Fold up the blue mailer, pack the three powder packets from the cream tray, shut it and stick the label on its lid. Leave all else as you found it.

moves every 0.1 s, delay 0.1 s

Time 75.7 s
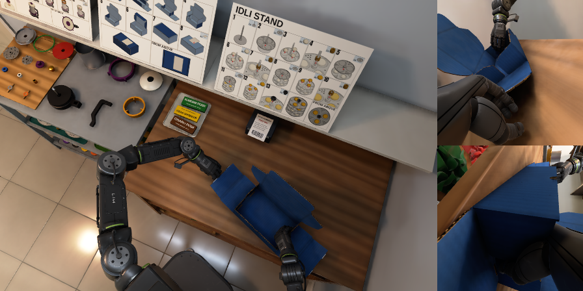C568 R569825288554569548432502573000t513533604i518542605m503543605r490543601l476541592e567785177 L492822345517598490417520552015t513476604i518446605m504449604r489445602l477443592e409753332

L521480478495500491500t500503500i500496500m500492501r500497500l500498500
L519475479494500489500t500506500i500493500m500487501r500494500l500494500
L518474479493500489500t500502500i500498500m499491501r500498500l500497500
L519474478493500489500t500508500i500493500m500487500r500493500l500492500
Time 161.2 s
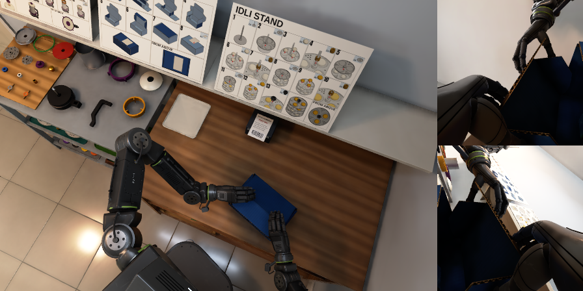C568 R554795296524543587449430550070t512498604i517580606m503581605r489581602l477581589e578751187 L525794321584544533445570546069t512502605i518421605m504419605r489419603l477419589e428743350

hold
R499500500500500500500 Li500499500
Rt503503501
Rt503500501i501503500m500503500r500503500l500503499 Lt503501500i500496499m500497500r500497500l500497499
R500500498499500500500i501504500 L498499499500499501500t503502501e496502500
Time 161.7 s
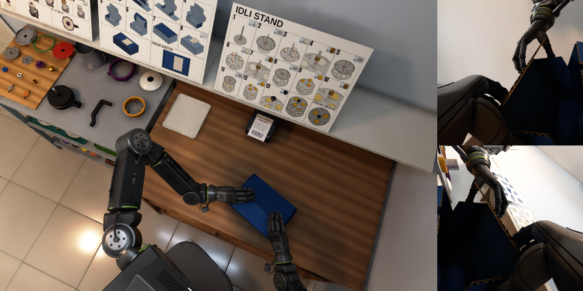C568 R553795295524543587448430549071t512497605i517581605m503581605r489582602l477582589e578751187 L525795321584543533446570547070t512502604i517419605m504419605r489419603l477419589e428743350

R501501497497501501500t503499501i501505500m500503500r500503500 L496500500499499502500r500497499e491503500
R501502495496501502500t502497500i501505499m500504500r500504500l500504498 L495500500498498503500t503504500i500496500m500496500r500496499l500496498e488504500
R501502495496501502500t502496499i500504499m500504500 L495501500498498504500e489503500
R501502495496501502500t502494498i500505498m500506500r500505500l500505497 L495501499498498504500t502506498i500496499m500495500r500495500l499495497e491505499
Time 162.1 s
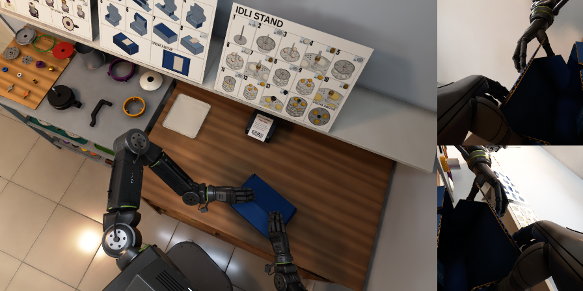C568 R554796294524546585450431552081t514494605i518588604m503586606r489586603l477585587e578750186 L523795321582546534443569545080t514507604i518413605m504414605r489414602l477415587e425744350

R500502495495501502500t501495498i500504498 L494499500498498504500r500496500e487504499
R498504494493502503500t499497499 L489493500498498503500t499503499i500498499e477504498
R495505493491502503500t498499500 L483489498497497504500t498501500e471504496
R495504494493502502500i500497501 L474495485495495507500t498499500e470511494
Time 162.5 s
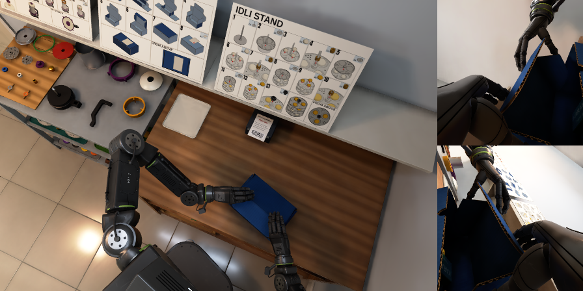C568 R554797293524553581453433558081t514489603i517593602m503590606r489590602l477586587e577749185 L521794321579551535439567541080t514512603i517414605m504411605r489410602l477414587e418745349

Ri501494502 L469504469493492510500e475520494
Ri501491503 L470512457491491512500e490526495
R500500499i501490504 L478515453491491512500
Ri501489504 L495515453493493510500
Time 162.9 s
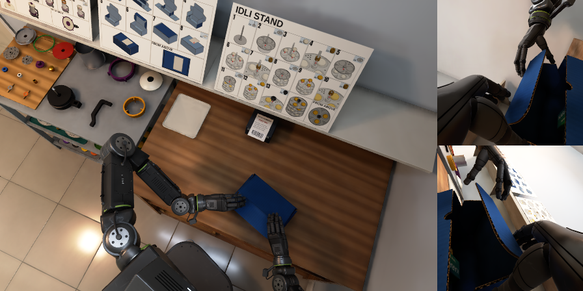C568 R553798292524556579454435560081t513489603i517589604m503590606r489590602l477587586e577748184 L511797310569562537428563529080t513510603i517414605m504411605r489410602l477414587e413752348

Ri501489503 L513514454496495507500
L529512455e565537493
Ri500493501 L536512460e558542486
L530513472e535538485
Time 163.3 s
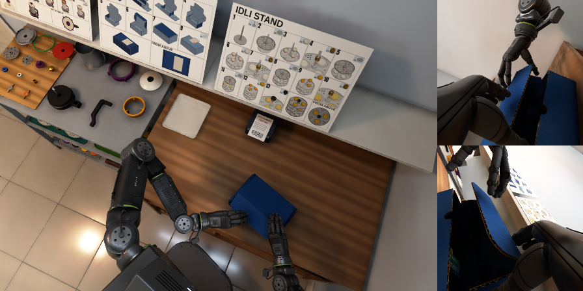C568 R553798292524556579454435560081t513489603i518581606m503590606r489590602l477587586e577748184 L518801296563568537423559524080t513510603i517414605m504411605r489410602l477414587e432763346

Ri500496501 L520514487e516527489
L509510497l500498499
hold
hold
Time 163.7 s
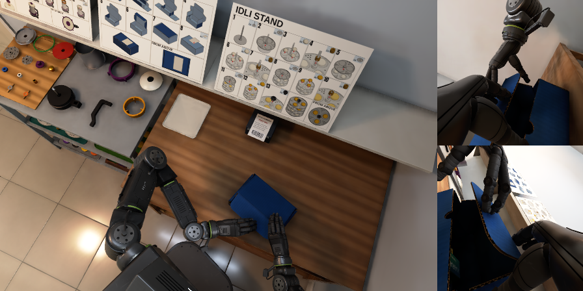C568 R553798292524556579454435560081t513489603i517580607m503590606r489590602l477587586e577749184 L523805292563568537423559524080t513510603i517414605m504411605r489410602l477413586e436770344

Ri500498500 Li501496499
hold
Ri500499500 Li501496498
Li500498499
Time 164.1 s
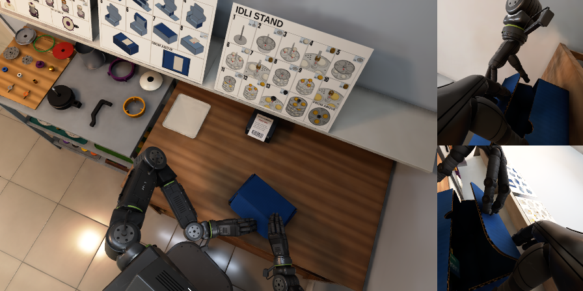C568 R553798292524556579454435560081t513489603i517580606m503590606r489590602l477587586e577749184 L523805293563568537423559524080t513510603i518411604m504411605r489410602l477412586e436770344

Li500499500
Ri500499500 L500500500
hold
Ri501500500
Ri501499500
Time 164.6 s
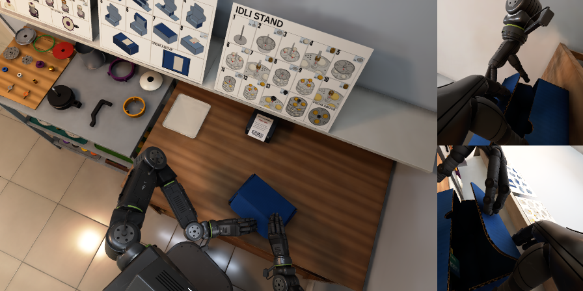C568 R553798292524556579454435560081t513489603i518580606m503590606r489590602l477587586e577749184 L523805293563568537423559524080t513510603i518410604m504411605r489410602l477412586e436770344

hold
Lm500499500
hold
R502494503497501501500
R507484508492501501500t500501500i500497501m500499499l499499501
R510478512487500502500t500503501i500501501m500499500r500497500
R510478515482497502500t500507502m500498500r500495500l500498501 Li500501500
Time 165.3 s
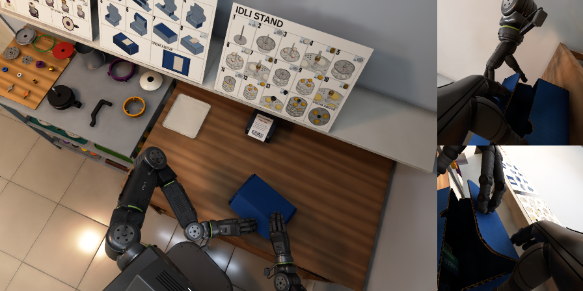C568 R555795294524562575455439565081t513490603i518579607m503589605r489589603l476586587e578745185 L523805293563568537423559524080t513510603i518410604m504410605r489410602l477412586e436770344

R509480515479495503500t500504501i500505499m500496500r500497500l500498501 Lm499500501
R509481516478494503500i500505499m500499500r500501500l500501500 Lm499501501
R510481516478494503500t500502500i500501499m500495500r500497500l500499501
R510482516478494503500i500501499m500495500l500498501
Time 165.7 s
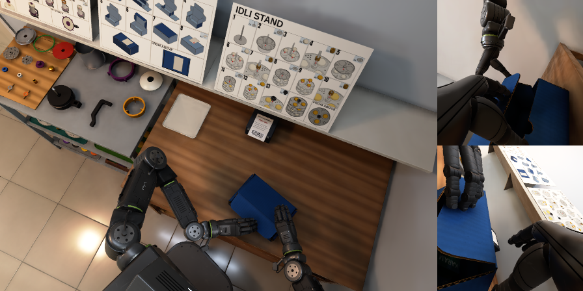C568 R558790298518578560453454575077t513495605i518582606m503586605r489587603l476586587e578730192 L523805293563568537423559524080t513510603i518411604m503410606r489410602l477412586e436770344

R510485518477494503500t500503500i500500499l500496502 Lm500501500
R510490521477494503500i500502499m500497500r500497500
R510499526478493503500i500503498e493482546
R511509530479492503500i500506498r500497500l500498501e497506547 Lm501501500
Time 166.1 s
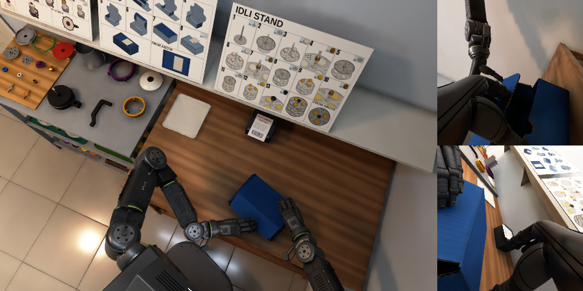C568 R562787304511591539448472581070t513498605i518579607m503581605r489582603l476582589e575716205 L523805293563568537423559524080t513510603i518411604m503410606r489410602l477412586e436770344

R512519534479491503500t500505501i500505499m500498500r500497500l500498501e499526551
R513525537479490503500t500502500i500506498m500497500r500499500l501500500e497539555
R513529539480490503500t500502500i500498499m500497500r500498500l501498501e492548561
R512530540480490503500i500502499m500499500e483551567 Lm500501500
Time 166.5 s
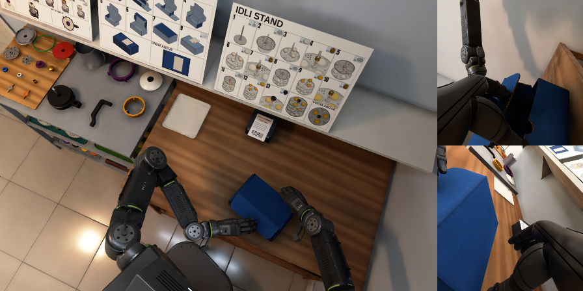C568 R566794316504598517440489579067t513501605i517581607m503579605r489579603l477581590e575726222 L523805293563568537423559524080t513510603i518411604m503410605r489410602l477412586e436770344

R509533533483491503500t500506500i500501500m500498500l500498501e478550562
R505535524487493503500t500502500i500504498m500497500r500498500l500498501e475543550
R501538512i500497498e481534532
R498539503t500501500i500504499m500499500 Lm500502500
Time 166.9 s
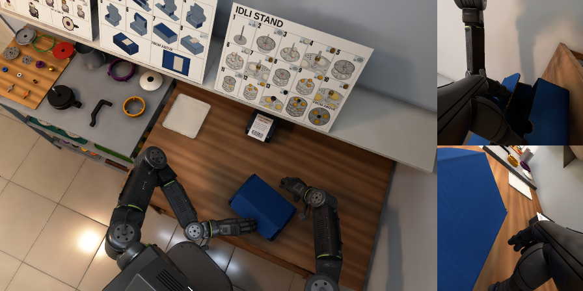C568 R568805325499600500433499574062t513504605i517580607m503576605r489577602l477578591e568741240 L523805293563568537423559524080t513510603i518411604m503410605r489410602l477412586e436770344

R495534496t500508500i500501500m500498500
R493525492500500499500t499500500i500503499m501500500
R494514493i500496499m500501500
R496506495t500497500i500497500m500501500
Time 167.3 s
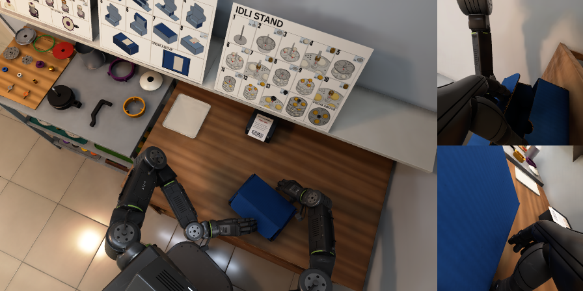C568 R567815323500600500433500574060t513505605i517580607m504575605r489577602l477577591e567746240 L523805293563568537423559524080t513510603i518411604m503411605r489410602l477412586e436770344

Rt500506500i500503499m500498500
Rt501513500i500502501m500496500
Rt502515499i500499501m500495500 Lm500500501
Ri500495501m500497500
